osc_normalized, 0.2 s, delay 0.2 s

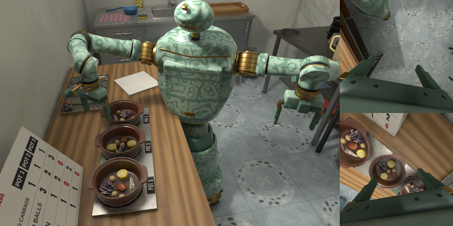R 497 -315 225, 1 0 -100, -27 -96 0, 110. L 400 421 253, 0 0 -100, 0 100 0, 110. Base. Camera 1152 184 794, -77 -23 -60, -28 96 -1

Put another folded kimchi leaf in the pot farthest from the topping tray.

[-0.147, -0.130, 0.038, 0.012, -0.002, 0.036, -1.00, 0.000, 0.000, 0.000, 0.000, 0.000, 0.000, -1.00, 0.000, 0.000, 0.000]
